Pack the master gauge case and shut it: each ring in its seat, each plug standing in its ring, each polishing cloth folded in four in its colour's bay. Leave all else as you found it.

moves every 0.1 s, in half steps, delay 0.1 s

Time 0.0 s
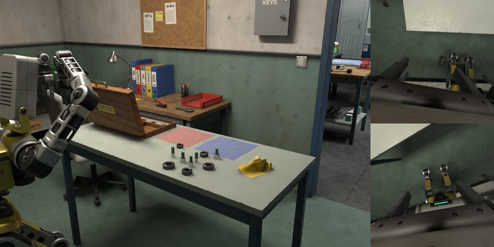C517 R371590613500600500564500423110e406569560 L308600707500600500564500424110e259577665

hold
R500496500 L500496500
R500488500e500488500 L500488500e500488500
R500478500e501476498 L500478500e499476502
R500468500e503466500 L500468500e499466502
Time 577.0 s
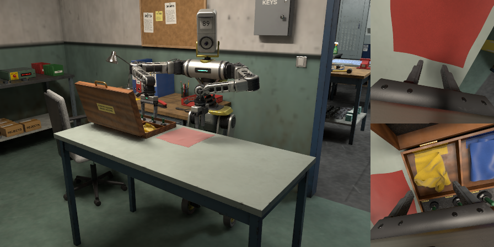C517 R445642746494600493422500562096e418576815 L523647706500600500562500578044e595582702

R489520485499500502471
R484526478497500500500
R480530475496500502480
R477534472496500505500
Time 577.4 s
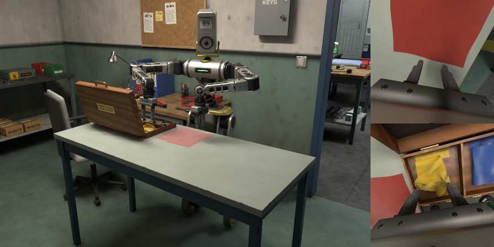C517 R442646743494599492422500562053e419579812 L523647706500600500562500578044e595582702

R478536470496500505494
R480540475
R484542481497500500500
R489542491e504512493
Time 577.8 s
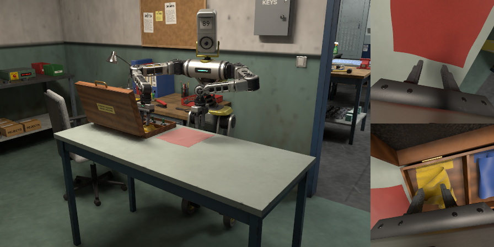C517 R437655737492599490422500562040e420583809 L523647706500600500562500578044e595582702

R494540495499500502500
R497530497
R497522500
R497512500
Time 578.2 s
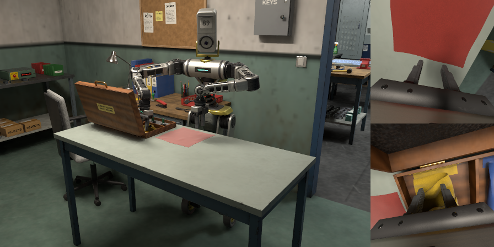C517 R436662736491599489422500562040e421585807 L523647706500600500562500578044e595582702

R500504500
hold
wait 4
R500502500
R498504499
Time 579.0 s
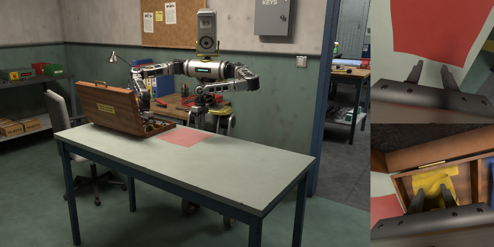C517 R436663736491599489422500562040e421586807 L523647706500600500562500578044e595582702

hold
R500504500
R499504502
R495504503
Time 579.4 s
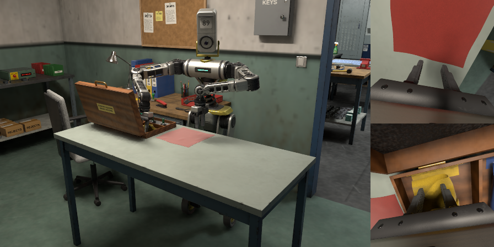C517 R436664736491599489422500562040e421586807 L523647706500600500562500578044e595582702

R491504508
R489504509
R487502510
R487502510
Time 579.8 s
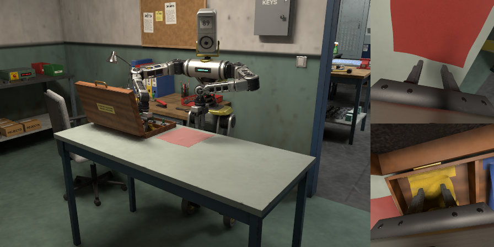C517 R433665737491599489422500562040e420586809 L523647706500600500562500578044e595582702

R489504509
R489504509
R487502510
R487504510
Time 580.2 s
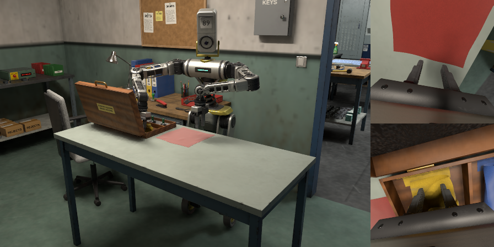C517 R431665739491599489422500562040e420586811 L523647706500600500562500578044e595582702

R489504509
hold
hold
hold
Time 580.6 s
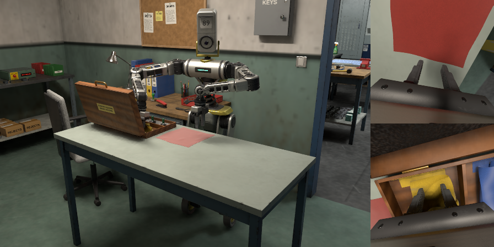C517 R430665740491599489422500562040e419586812 L523647706500600500562500578044e595582702

R500498500
R505486507501500498500
R508470512503498497500
R515452513504496498500
R526442509505490497500
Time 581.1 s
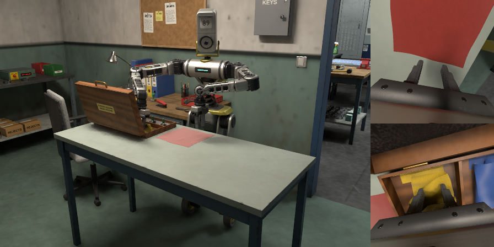C517 R432659742492599490421500561040e418583814 L523647706500600500562500578044e595582702

R538448509505480497500
R547460509507470495500
R550470506508466497500
R547476504507464498500
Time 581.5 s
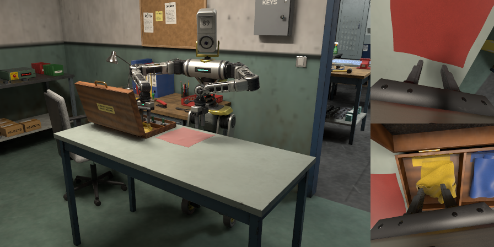C517 R441649744497600494410499544040e418580814 L523647706500600500562500578044e595582702

R548480502507464498500
R550482501505464497500e507486474
R547484501504466498500
R544488501504466498504
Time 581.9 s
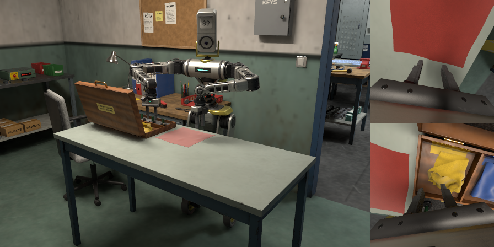C517 R452645745499600498402499518040e420578809 L523647706500600500562500578044e595582702

R541494498504464498500
R538500499503464500500
R535504499503464500497
R533506499501464498500
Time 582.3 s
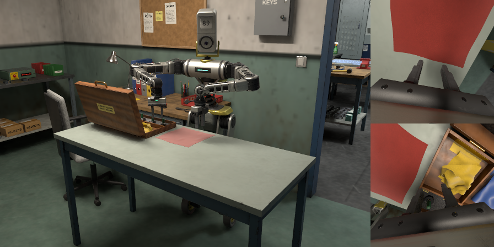C517 R460645744500600500400500490041e421578804 L523647706500600500562500578044e595582702

R531508498501464498500
R530510496500464500500
R530510499500464500500
R528510501500464500500e509498481
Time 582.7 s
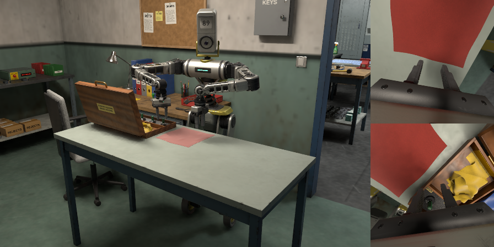C517 R467646744500600500407500463041e423579800 L523647706500600500562500578044e595582702

R528510498500466500504
R528508495498466499500
R530508496498464499500
R528510498500464500500
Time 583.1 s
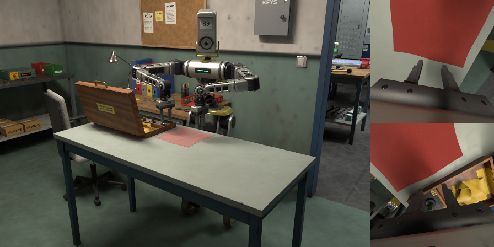C517 R473648743500600500420500439045e425579796 L523647706500600500562500578044e595583702

R525510498500468500500
R521508497500472500500
R518506497500478500503
R513506498500484500500
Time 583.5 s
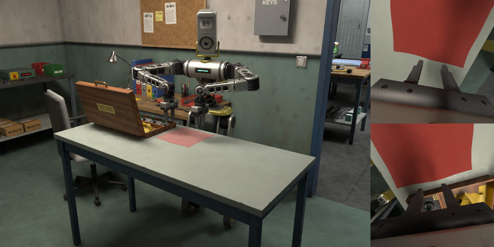C517 R478650743500600500434500425047e427580793 L523647706500600500562500578044e595583702

R507504498500492500495
hold
hold
hold
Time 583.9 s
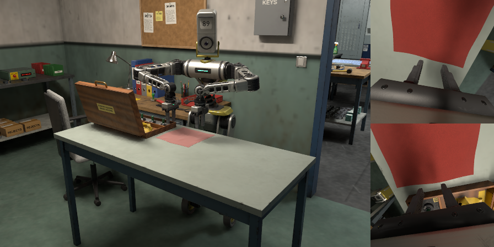C517 R479651743500600500438500421043e428581791 L523647706500600500562500578044e595583702

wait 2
R500508500 L500510500
R501518498 L502522501
R503526497 L500534500
R501532496500502500500 L498540499
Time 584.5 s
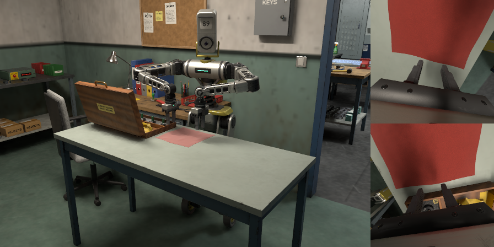C517 R479654742500600500438500421043e428583791 L523652706500600500562500578044e595585703

R498536499 L497542497
R497536500e505512497 L498544496
R498536499 L497544497
R501534498500502500500 L498544499
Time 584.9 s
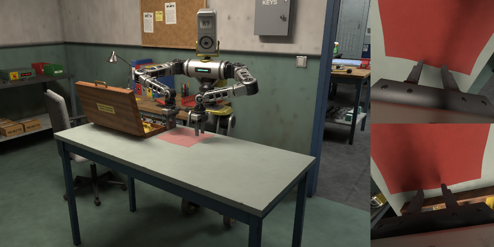C517 R479662742500600500437500422043e429586790 L523661705500600500562500578044e593588703

R503530500 L500536500500502500500
R503518500 L500520500
R500508500 L499508502500500500500
L500502500
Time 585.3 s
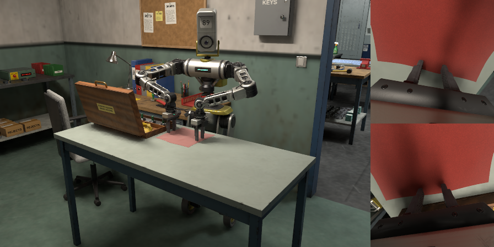C517 R479667742500600500437500423043e430589789 L523666705500600500563500578044e592591704

L500500500
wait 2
R500502500 L500502500
R500506500 L500506500
R500506500 L500508500
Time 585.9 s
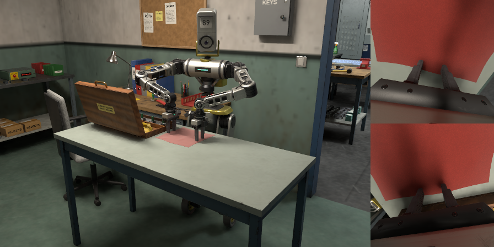C517 R479667742500600500437500423043e430589789 L523667705500600500563500578044e592592704

R500506500 L500506500
R500506500 L500508500
R500508500
R500508500500500500500 L500508500500500500497
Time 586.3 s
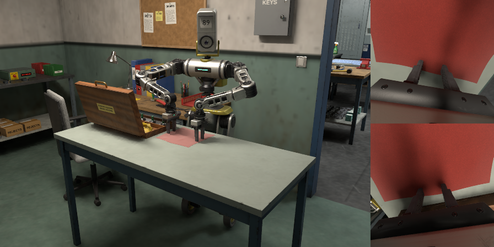C517 R479667742500600500437500423043e430589789 L523667705500600500563500578044e592592704

R500508500500500500493 L500506500500500500490
L500506500502500501490
hold
R500506500 L500508500500500500500
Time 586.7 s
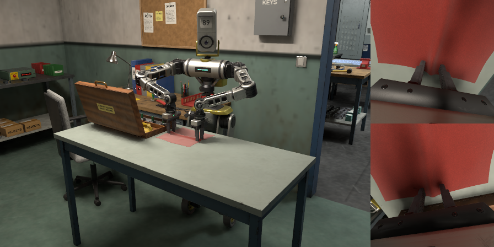C517 R479667742500600500437500423036e430589789 L523667705500600500563500578034e592592704

R500506500500500500492 L500508500500500500494
hold
L501506498
hold
R500506500500500500493 L501506498500500500493
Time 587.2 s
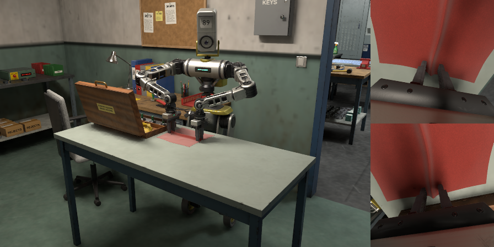C517 R479667742500600500437500423028e430589789 L523667705500600500563500578029e592592704

hold
R499506502500500500492 L502506501500500500492
hold
R499506502500500500495 L500508500500500500495
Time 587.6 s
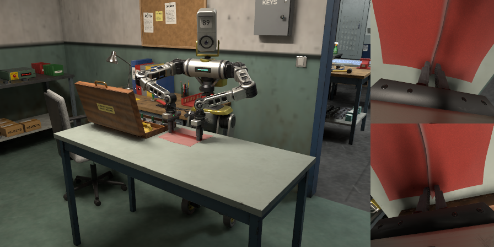C517 R479667742500600500437500423014e430589789 L523667705500600500563500578014e592592704

hold
R500506500502500501495 L501508498501500498495
hold
R499508502 L503506500
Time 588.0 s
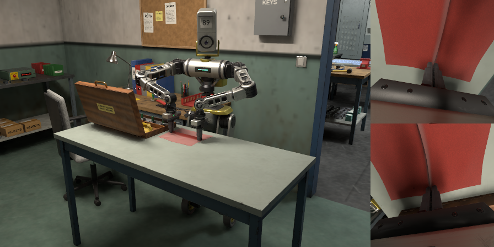C517 R479667742499600500437499423002e431589789 L523667705500600500563500578002e592592704

hold
hold
R499506502
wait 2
R500494500 L501494498
R500480500501500498500 L501482498
R498464499 L500466500
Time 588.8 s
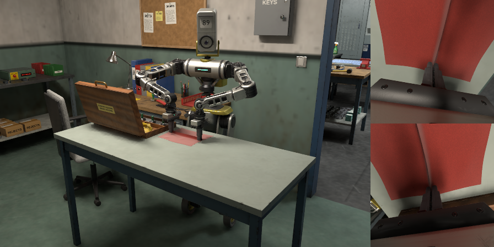C517 R480666742500600500437500422002e430588789 L523666705500600500563500578002e592591704

R497454497 L500458500
R494450498 L502454501
R494448498 L502454501
R497446497499500502500 L501452498499498502500
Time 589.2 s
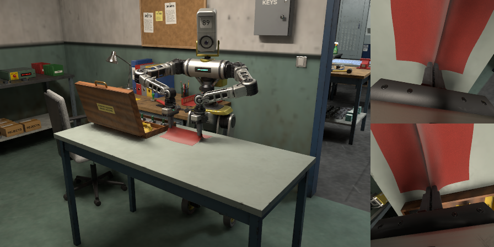C517 R479656741500600500437500423002e429583791 L523657705500600500563500578002e594587703

R497446497500500503500 L500452497
R491448498502500504500 L497450497500500503500
R489448498499500504500 L493450496499500504500
R488446492498500506500 L488448495498500506500
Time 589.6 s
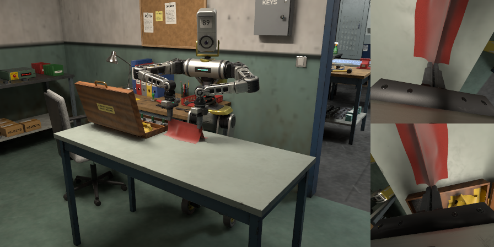C517 R477644740498600499437498423002e428577791 L522646705497600500563502578002e595582703

R486446488499500507500e504464495 L482450493496500507500
R482452487499498510500 L474456488496498510500e491478498
R475456486496498510500 L463464484497498513500
R463462484494498513500 L455474482494498513500
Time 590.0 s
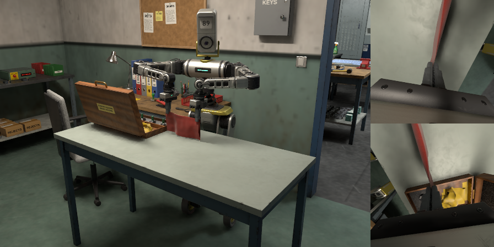C517 R474633738492600498438493422002e428571791 L518636703491600497561508579002e594578702

R456468481495498515500 L451482484493498515500
R452476479494498513500 L450488481493498515500
R449482480493498515500 L450494481493498515500
R447488478491498516500 L450500481493498515500
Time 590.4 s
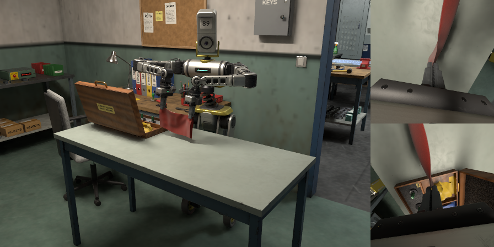C517 R464626734482598493440484422002e427567793 L507632699481598492559518579002e589578702

R447492476493498515500 L450504478493498515500
R448496474491498513500 L453508475491498513500
R450498473491498513500e496492507 L454508476490498512500
R456502475490498512500 L460508479491498511500
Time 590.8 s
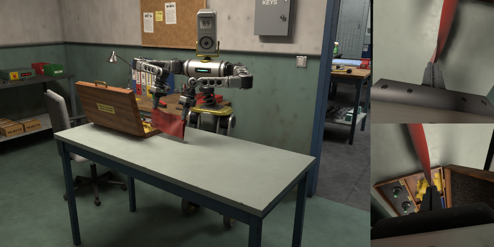C517 R453625729472595487443473422002e427566795 L496633694471595486556528578002e584580702

R461506477491498511500 L466508481492498509500
R470508482493498508500 L475508483493500508500
R479504487496500505500 L481506486495500506500
R488500495497500503500 L490504494
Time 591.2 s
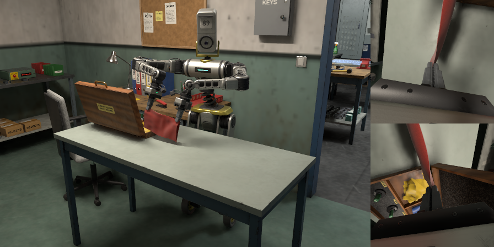C517 R445626724466592481447464423002e426567795 L489635690465592481553536577002e580582702

hold
L500500500
R500500500
hold
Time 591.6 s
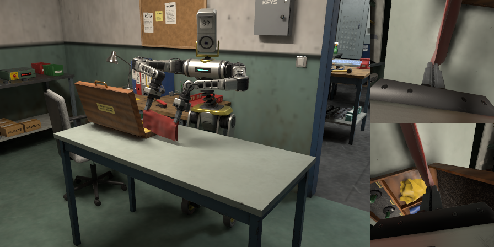C517 R444626724465592480447463423002e426567796 L488635689465591480553537577002e580582703

hold
hold
hold
hold
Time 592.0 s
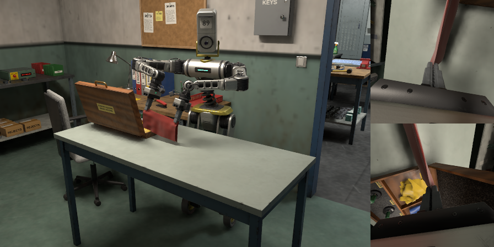C517 R444626724465592480447463423002e426567796 L488635689465591480553537577002e580582703

hold
hold
R505508504 L505508504
R508514509 L508516509
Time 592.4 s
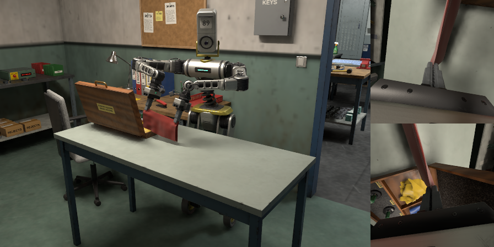C517 R444626724465592480447463423002e426567796 L488635689465591480553537577002e580582703

R512520513 L511522515
R517524517499500502500 L514524517
R519522521497500503500 L516524522499500502500
R519518524496500502500 L516522524497500503500
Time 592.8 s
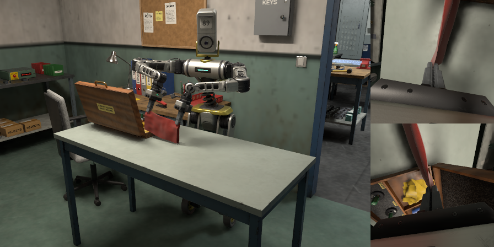C517 R447631727464591480447462424002e425569796 L491640693465591480552537577002e583585703

R519518524496500502500 L517518526495500503500
R519520524497500503500 L520518525495498503500e518502500
R519520524497498503500 L520520525496498502500
R519522524496498502500 L520520523496500502500
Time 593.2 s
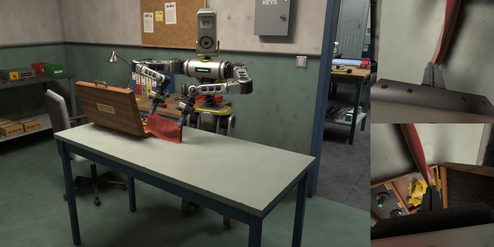C517 R451635732462590477448459425002e424571798 L495644699463590476551541576002e587586703

R520524523494500500500 L519522524497500500500
R521522521494500500500 L516522524496500499500
R517522523 L516524522494500500500
R516526524496500499500e498510506 L516524522494500500500
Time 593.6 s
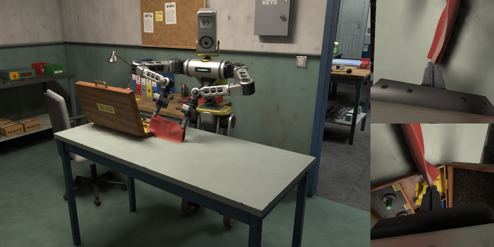C517 R456640737462589473449456426002e424574798 L499649704462589473551544574002e590590703

R517528523493500499500e498510506 L516524522494500500500e503514503
R517524523 L517524523494498498500
R516526522496498499500 L516524524494498498500
R516530522493498499500 L516528524496500499500
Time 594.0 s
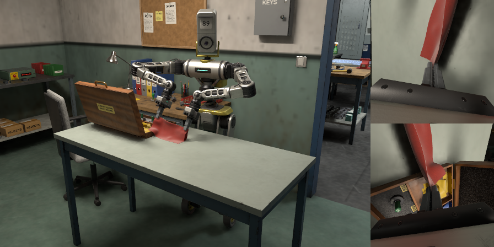C517 R459645743462588470449453428002e423577799 L503654709463588469550547573002e590593704

R517526523493500499500 L514526523493500499500
R520524523494500498500 L514524523493500499500
R520524523494500498500 L513526522493500499500
R519524521493500499500 L513526522493500496500
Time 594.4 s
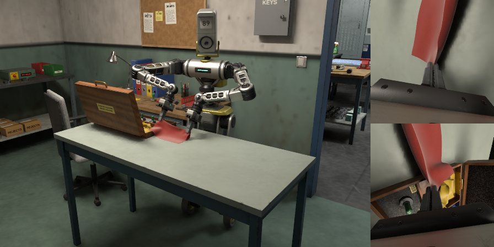C517 R463651747464587465449450430002e423582800 L506660714464586465551550570002e590597705

R516522519494500500500 L514524520491500495500
R514518520497498500500 L513520519493500496500
R511512515497498500500 L511512515494500498500
R508508512 L511506512495500496500
